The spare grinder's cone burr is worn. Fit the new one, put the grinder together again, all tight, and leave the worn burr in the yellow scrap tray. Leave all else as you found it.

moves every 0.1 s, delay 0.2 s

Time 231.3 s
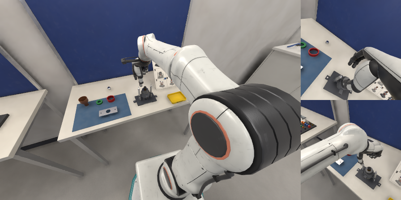C546 R481602396499600501465499594061t522526677i534608678m509608678r486557593l470556584e529532268

R508520500t500499500
R503515499l500501500
R501508499
hold
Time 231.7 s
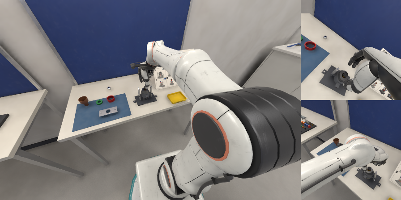C546 R489608396499600501465499594064t521524676i534609678m509609678r486557594l470555585e530532267

hold
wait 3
R500500500
hold
hold
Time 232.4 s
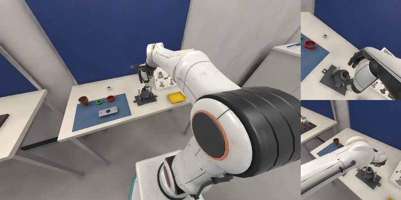C546 R489610396500600501465499594064t521524676i534609678m509609677r486557594l470556585e530532267

R500499499
hold
R501500499
R501502499
R500505499
R500507500
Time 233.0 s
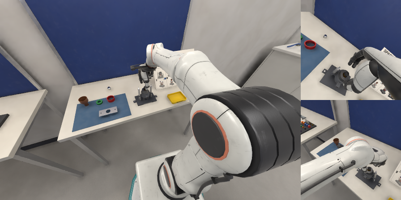C546 R489611396500600501465499594064t521524676i534609678m509609677r486557594l470556585e530532267

R500510500
R500511500
R499512500
R500512500
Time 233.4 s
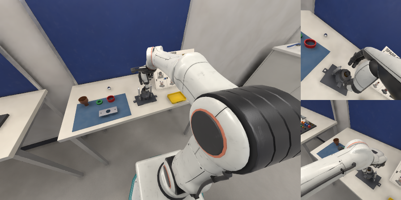C546 R489614396500600500465500594064t521524676i534609678m509609677r486557594l470556585e529532268

R500511500
R500509500
R500507499
R501505499
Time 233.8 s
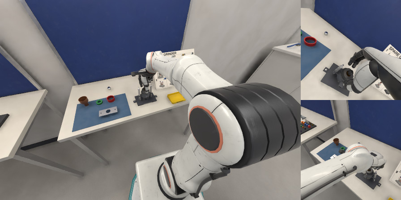C546 R488620397500600500465499594064t521524676i534609678m509609677r486557594l470556585e529532269

hold
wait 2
Rt500505500i500496500m500496500
hold
Ri500496500m500496500
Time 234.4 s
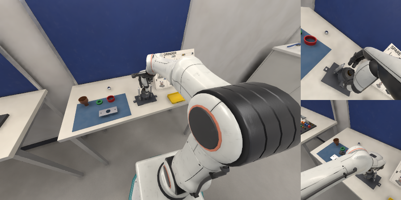C546 R488621396500600501465499594064t521524676i534609678m509609677r486557594l470556585e529532270

R500500500t500504500i500496500m500496500
Ri500496500m500496500
Rt500503500i500496500m500496500
Rt500503500i500496500m500496500
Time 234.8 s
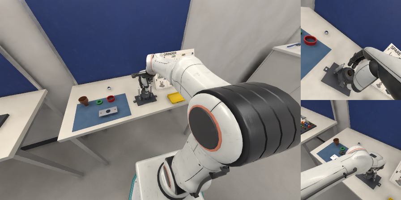C546 R488621396500600501465499594055t521528676i534605678m509605677r486557594l470556585e529532270

Rt500504500i500496500m500496500
Rt500504500i500496500m500496500
Rt500499500i500496500m500496500
Ri500497500m500496500
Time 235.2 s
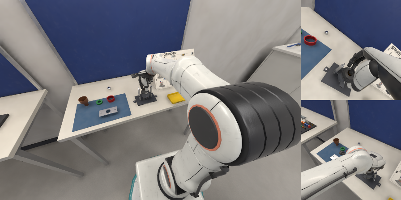C546 R488622397500600501465499594046t521531677i534599678m509600677r486557594l470556585e529532270

Ri500496500m500501500
Rt500506499i500499500m500499500r500500499
Rt501517497i499496499m500495498r500500496l500500497
Rt502525495i498492498m499490497l501500496
Rt502525494i498490497m499489496r500500496l501501496
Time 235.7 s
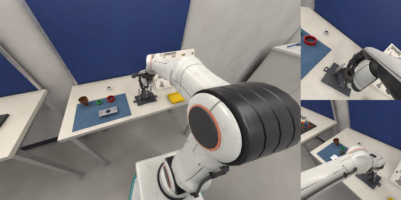C546 R488622397500600501465499594042t521532676i534595678m509596678r486557594l470556585e529532270

Rt502525494i499488497m500487496r500500496l501501496
Rm500487496r500500496
Rr500501496l500501497
R501498499r500501496l500501497
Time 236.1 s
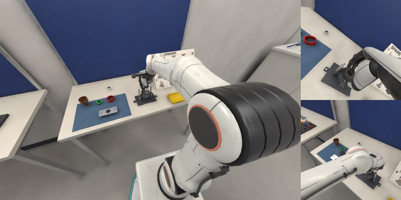C546 R488622397500600501465499594039t521535676i534594678m509596678r486557588l470557579e529532270

hold
R501497500r500501496l500501497
R500497500
R500497499
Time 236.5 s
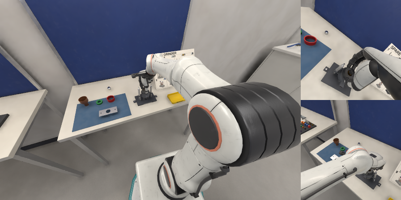C546 R488622396500600501465499594039t521535676i534594678m509596678r486558584l470558576e529532270

R500497499r499502498l500501498
hold
R501497500
hold
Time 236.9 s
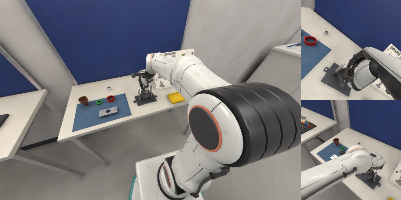C546 R488621396500600501465499594039t521535676i534594678m509596678r486559580l469559573e529532270

hold
hold
R501495499
R501492498
R501491498
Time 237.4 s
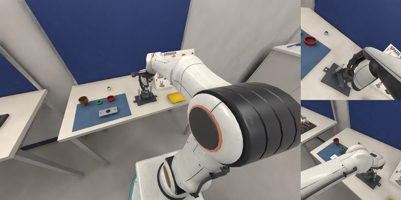C546 R488620397500600501465499594039t521535676i534594678m509596678r486560580l469560572e529532270

R501492499
R501492500
R501491500
R501491499
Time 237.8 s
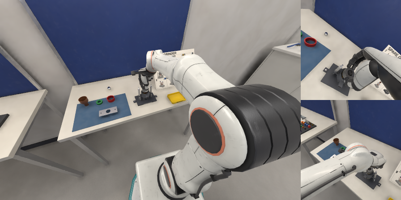C546 R488617396500600501465499594039t521535676i534594678m509596678r486560580l469560572e529532269

R500491498
R500492499
R500492499
R501492499
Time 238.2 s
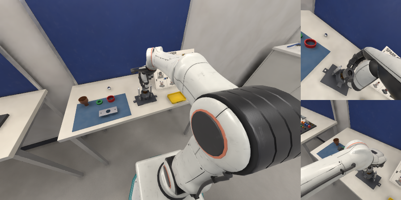C546 R488614396500600501465499594038t521535676i534594678m509596678r486560580l469560572e529532268

R501491500
R501491500
R500492499
R500491499
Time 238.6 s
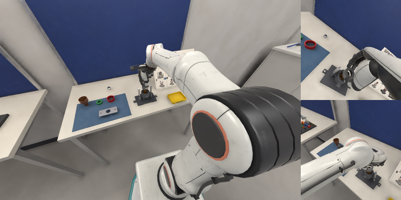C546 R488611396500600501465499594038t521535676i534594678m509596678r486560580l469560572e530532267

R501489500
R501488500
R500489500
R500490500
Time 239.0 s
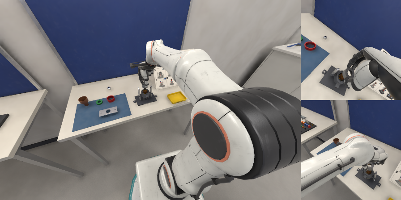C546 R488607396500600501465499594038t521535676i534594678m509596678r486560580l469560572e530532267

R501490499
hold
hold
hold
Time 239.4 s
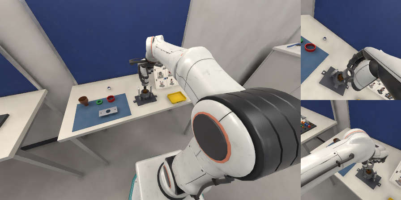C546 R488603396500600501465499594038t521535676i534594678m509596678r486560580l469560572e530532267

hold
R496496499
R490493499
R483493500
R477495500
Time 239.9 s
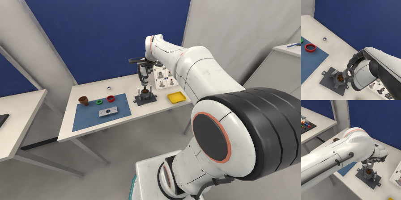C546 R488603396500600501465499594038t521535676i534594678m509596678r486560580l469560572e530532267

R473499501
R470501502
R469503503
R469503503
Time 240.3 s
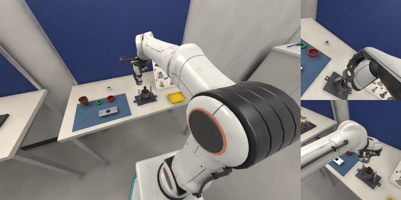C546 R478601396500600500465500594038t521535676i534594678m509596678r486560580l469560572e529532270

R470503502
R470502502
R471502502
R470503502
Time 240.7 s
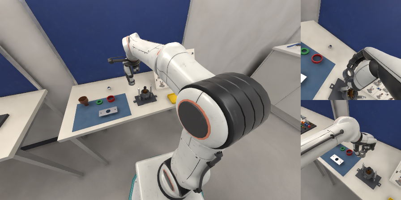C546 R463603398500600500465500594038t521535676i534594678m509596678r486560580l469560572e526532276

R471506502
R473509501
R475515499
R478521498
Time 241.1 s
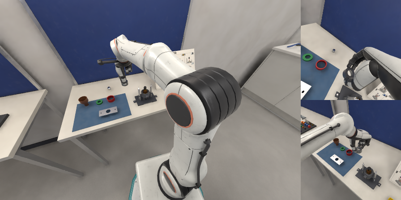C546 R450606399500600500465500594038t521535676i534594678m509596678r486560580l469560572e521533282

R483525498
R486526500
R488528500
R490528500
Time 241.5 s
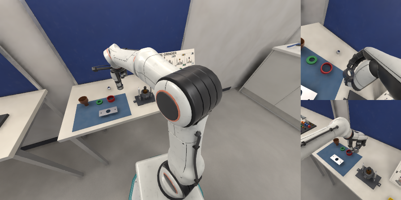C546 R441615399500600500465500594038t521535676i534594678m509596678r486560580l469560572e517535286

R495528499
R499528499
R501526498
R501522499
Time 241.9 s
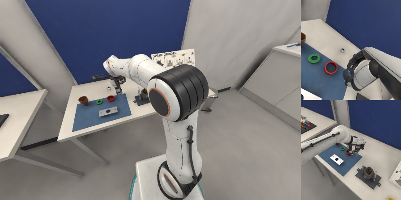C546 R437629399500600500465500594038t521535676i534594678m509596678r486560580l469560572e513536290

R501514499
R502509499
R502504499
hold
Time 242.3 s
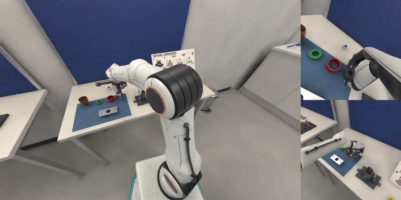C546 R436637399500600500465500594038t521535676i534594678m509596678r486560580l469560572e512537292

R501498499
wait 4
R502497499
hold
hold
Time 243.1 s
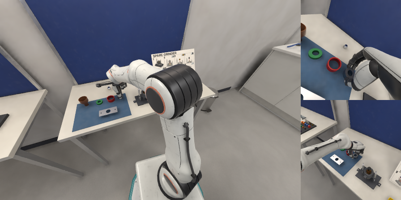C546 R437639399500600501465499594038t521535676i534594678m509596678r486560580l469560572e511537292

hold
R501499499
R501500499
R501501499
R501501500
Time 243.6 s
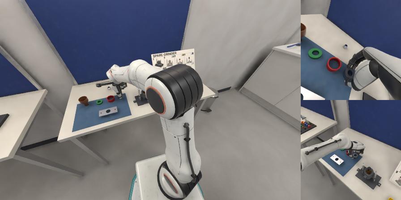C546 R437638399500600501465499594038t521535676i534594678m509596678r486560580l469560572e512537292

R501501500
R501502499
R501502499
R501501499
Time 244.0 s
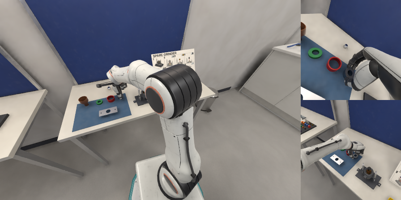C546 R437640399500600501465499594038t521535676i534594678m509596678r486560580l469560572e511537292

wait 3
R501501500t501512498i499494499m500493498
Rt500499500i500499500m500499500
Ri500501500m500501500
Rt500499500i500502500m500502500
Rt500499500i500503500m500503500
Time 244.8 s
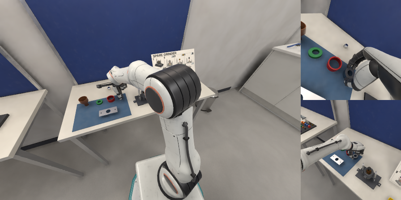C546 R436640399500600501465499594041t522533677i534594678m509596678r486560580l469560572e511538293

Rt500498500i500503500m500503500
Rt500492500i500509500m500509500r500500504l501498504
Rt500491500i500511500m500509500r500498505l500498504
Rt500495500m500507500r500496506l501497508
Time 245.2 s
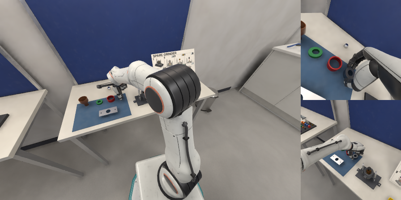C546 R437641399500600501465499594046t521531677i534598678m509600678r486560580l469560572e511538293

Rr500498507l500499505
Rt500501500i499501500r500500506l500500504
Rr500501505l500500502
Rr500500503l501500502
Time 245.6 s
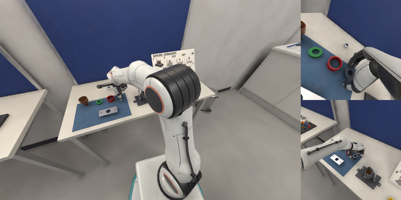C546 R437641399500600501465499594062t521524677i534608678m509608678r486557589l469557580e511538293

Rr500500503l501500502
Rl501500502
Rl500499502
hold
R501494499l500499501
R501487499
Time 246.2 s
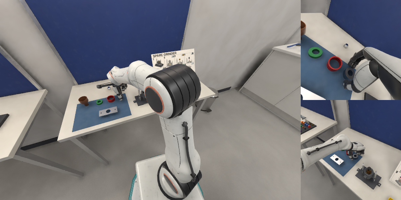C546 R437641399500600501465499594062t521525677i533608678m509608678r486557594l470556584e511538293

R502478499
R502470499500501500500
R505464499500505500500t500503500i500499500m500499500
R509462499500511500500t501510499i500496500m500495499r500500497l501501498
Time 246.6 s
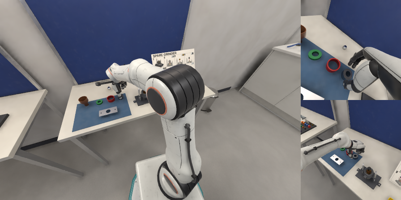C546 R437636399500600501465499594062t521525677i533608678m509608678r486557594l469555585e512537291

R513467499500515500500t500501500i501500500m500499500r500499500l501500500
R515474498500517500500t500507499i500496500m500496499r500500499l500500499
R516481498500518499500t499499500i500498500m500499500r500500501l500500501
R516482498500518499500t500505500m500498500l500500499
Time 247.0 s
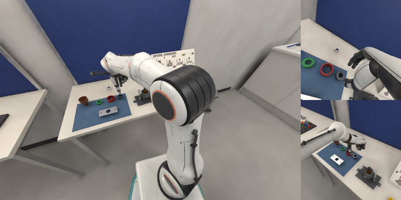C546 R440621399499600501479499598053t522531676i534606678m509605678r486557592l470556584e515535287

R516482499499518499500t501510498i499495499m500495499r500501496l500501497
R515482499499518499500t500499500i500501500m500501500r500500501l500500501
R514483499500518499500t500503500i500497500m500498500r499500500l501500500
R515483498500518499500t499496501i501500501m500500501r500500503l501499502
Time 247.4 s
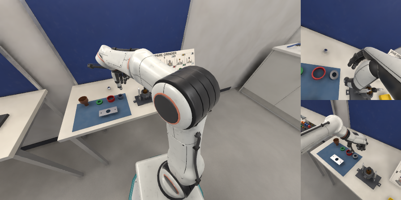C546 R447613398499600501506499600046t522535676i533602678m509602677r486557592l470556583e516535285

R516483499499518499500t500500501i500496501m500496501r500500501
R516484499499518499500t500501500i500499500m500499500
R517486499499518499500t500509499i499496499m500496499r500500497l500501498
R518489499500518499500t500501500i500498500m500499500r500500501l500501500
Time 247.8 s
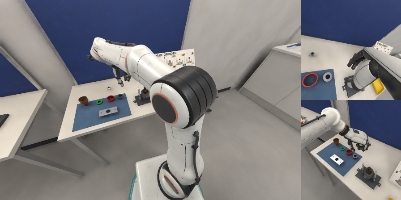C546 R454605398499600501536499593044t522535677i534600679m509600678r486557594l470555584e515535286

R519493499500518499500t500505499i500495499m500496499r500500499l500500499
R518496499499518499500t500497501i501499501m500499501r500500502l500499501
R519497499499518499500t500501500i500499500m500499500r500501500
R520499499499518499500t500508498i499496499m500496499r500501498l501500498
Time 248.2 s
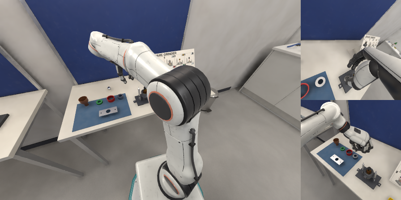C546 R460601398499600502556499583037t522539676i533597678m509598677r486557593l470556584e513536287

R520500498499519499500t499500500i500498500m500499500r500500501l500500501
R520500498499519499500t500504500i500497500m500498500r500500499l500501499
R520500499499518499500t500495502i501501501m500500501r500500502l500500502
R520500499500518499500t500497501r500500501
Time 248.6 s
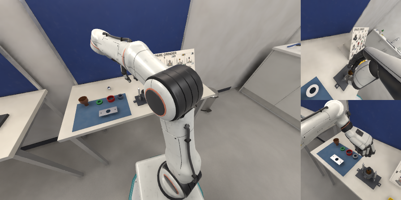C546 R469600397500600501579500561030t521542676i533593678m509595677r486557593l470555584e511537291

R520500499500518499500i500501500m500499500
R520500499499518499500t500499500m500499500
R520501500499518499500i500499500m500499500
R519501500499518499500t500501500
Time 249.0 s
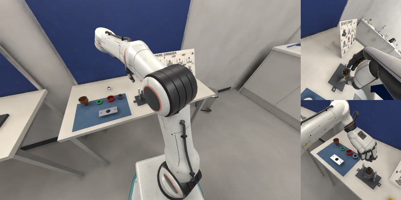C546 R477599397500600502593499538033t521539677i534594678m509594678r486557594l470555585e510538294

R519503499499518499500t500503500i500499500
R518504499499518500500t500501500i500499500m500499500
R516509498499517500500t500502500i500498500
R511515499499514499500t500501500i500499500m500498500
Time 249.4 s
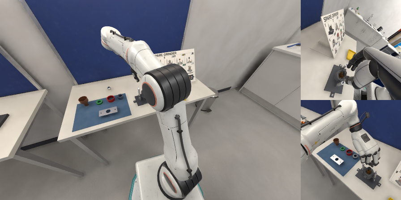C546 R485600397500600501599499511031t521541677i534593678m509593678r486557594l470555585e509541300

R506518499500510499500t500502500i500499500m500499500
R503516499500507499500t499500500m500499500
R501510498t500499500
R501504499t500499500
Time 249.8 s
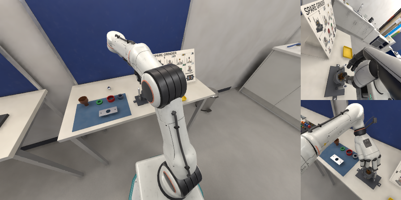C546 R488610398501600501600499493027t522543677i534591678m509592678r486557594l470555585e507546305

hold
hold
hold
R500500499500498501500
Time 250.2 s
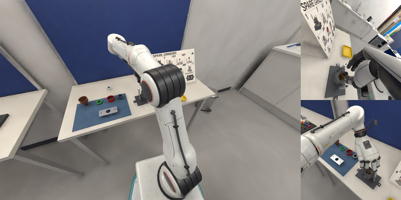C546 R489608396501600501600499491028t521542677i534591678m509591678r486557594l470555585e508543305

R500500499500494501500
R501499499500490500500
R501499499500487500500
R502499500501485500500
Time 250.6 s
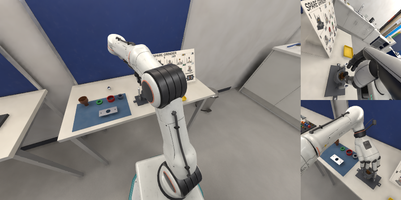C546 R489609397501600500600499497028t521542677i534591678m509591678r486557594l470555585e508543304

R502499499501484500500
R501499499500483500500
R501499499500483500500
R501499499501483500500
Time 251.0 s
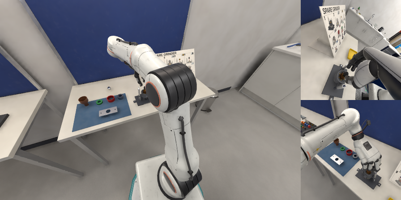C546 R489609397501600500598499520028t521542677i534591678m509591678r486557594l470555585e511539298

R501499498501483501500
R501499498501483501500
R501499499501483500500t500501500i500499500
R501499499501483500500m500499500
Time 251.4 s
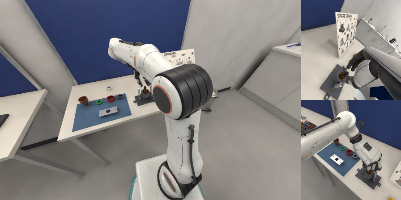C546 R489609397501600500590499544028t521542677i534591678m509591678r486557594l470555585e515536291

R501499499500483500500
R501499499500483501500
R501500499501483501500
R502500499501483500500
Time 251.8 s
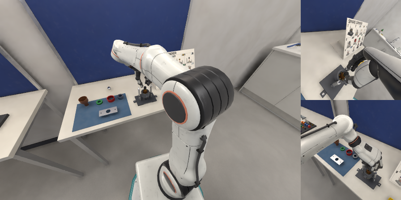C546 R488609396501600500577499564026t521543677i534590678m509591678r486557594l470555585e520534284

R502501499501484500500
R501503499501486501500
R501505499501488501500
R501507499500492500500
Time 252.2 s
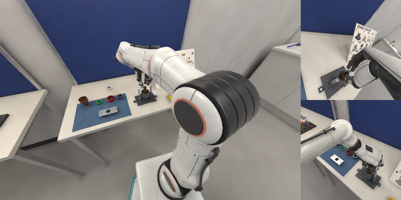C546 R488610396501600501556499583026t521543677i534590678m509590678r486557594l470555585e524533277

R501507500500495500500
R501507500
R501505500
R501504499
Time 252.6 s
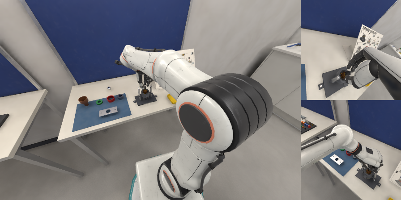C546 R488614396501600500546499589026t521543677i534590678m509590678r486557594l470555585e526532275

R501503499
hold
hold
hold
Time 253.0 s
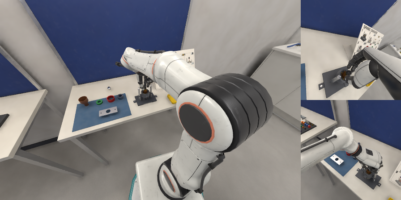C546 R489615396501600501546499589026t521543677i534590678m509590678r486557594l470555585e526532275

Rt500505500i500494500m500495500
hold
Rt500505500i500494500m500495500
Rt500505500i500494500m500495500
Rt500504500i500494500m500495500
Rt500499500i500496500m500495500
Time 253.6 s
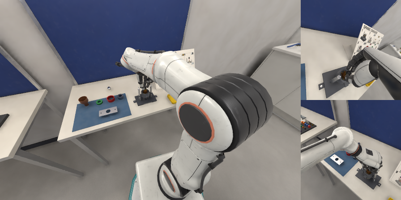C546 R489615396501600501546499589017t521547677i534585678m509586678r486557594l470555585e526532275

Rt501509497i499495498m500497498r500500498l501500499
Rt502519494i498492496m500493496r500500496l501500496
Rt502526491i497488495m499490494r500500496
Rr500500496l501501496
Rm499489495r500500496l501501496
